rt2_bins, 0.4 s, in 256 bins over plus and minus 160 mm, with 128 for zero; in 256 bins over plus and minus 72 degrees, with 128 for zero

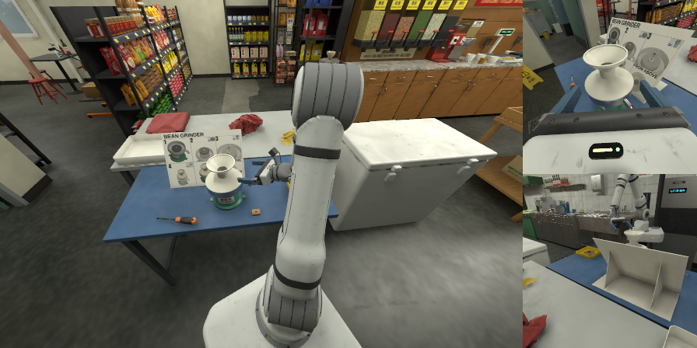R 517 -110 1048, 77 54 -33, 57 -82 0, 110. Camera -4 110 1558, 64 -35 -68, -48 -88 0

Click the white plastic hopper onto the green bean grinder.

0 125 126 131 127 129 128 0
